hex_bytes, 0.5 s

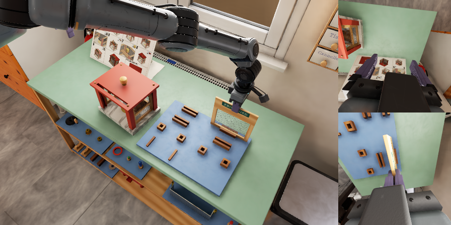R 270 781 638, 2 100 3, 56 -3 83, 8. L -482 658 1001, -1 100 0, -77 0 64, 93. Base. Camera 978, 0 79 62, 100 0 0

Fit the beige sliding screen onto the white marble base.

802803782800800800FFC80080080080080080002C800800800
